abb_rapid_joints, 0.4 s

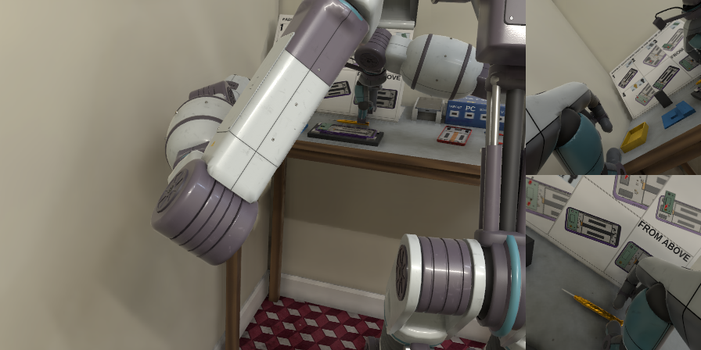R joints 77 9 -76 97 16 -98 83, 668 182 830, 0 0 -100, 99 -15 0, 10, tips 24 37 134, 26 80 136, 9 54 93. L joints -16 23 35 129 60 -20 -26, 471 499 879, 68 7 -73, -73 4 -68, 15, tips 24 -33 133, 26 -83 135, 8 -54 93. Torso joints 468. Base. Camera -870 237 1254, 92 13 -37, 16 -99 3
T_ROB_R: MoveAbsJ [77.4,8.5,-75.9,97.4,16.5,-98.3,83.2], vmax, fine, tool0;
T_ROB_R: g_MoveTo 10.0;
T_ROB_R: Set_thumb [24.2,36.6,133.5];
T_ROB_R: Set_index [26.1,79.7,135.7];
T_ROB_R: Set_middle [8.6,54.3,92.9];
T_ROB_L: MoveAbsJ [-16.4,22.7,34.5,129.2,59.9,-20.1,-26.2], vmax, fine, tool0;
T_ROB_L: g_MoveTo 15.3;
T_ROB_L: Set_thumb [24.3,-33.1,133.4];
T_ROB_L: Set_index [25.7,-83.3,134.8];
T_ROB_L: Set_middle [8.5,-54.2,93.1];
Set_torso [467.9];
Set_base [0.0,0.0,0.0];

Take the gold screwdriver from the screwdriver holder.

T_ROB_R: MoveAbsJ [76.8,8.6,-76.2,96.7,15.9,-97.4,83.2], vmax, fine, tool0;
T_ROB_R: g_MoveTo 8.7;
T_ROB_R: Set_thumb [24.2,37.5,133.5];
T_ROB_R: Set_index [26.1,78.8,135.7];
T_ROB_R: Set_middle [8.6,54.3,93.1];
T_ROB_L: g_MoveTo 15.4;
T_ROB_L: Set_thumb [24.2,-33.1,133.4];
T_ROB_L: Set_index [25.6,-83.8,134.9];
T_ROB_L: Set_middle [8.4,-54.0,93.0];
